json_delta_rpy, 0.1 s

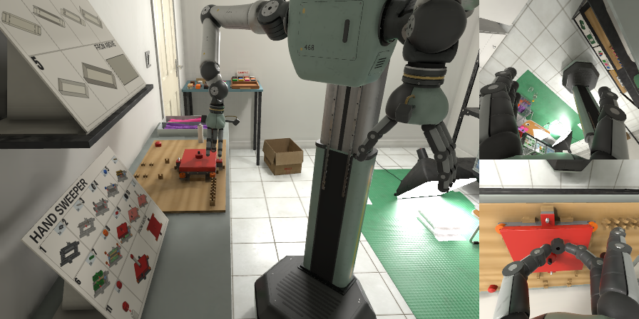R 238 -408 917, 13 -3 -99, 63 77 6, 19, tips 0 -21 144, 23 86 142, 0 16 146, -23 78 145. L 454 359 1159, 0 0 -100, 0 -100 0, 126, tips 0 76 145, 23 -74 147, 0 -74 147, -23 -74 147. Base. Camera 1032 502 1400, -66 -63 -41, -69 72 0

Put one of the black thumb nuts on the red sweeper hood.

{"right": {"position": {"x": -6.3, "y": 0.5, "z": -4.8}, "rotation": {"roll": -0.1, "pitch": 0.3, "yaw": -0.8}, "grip": 0.03}}
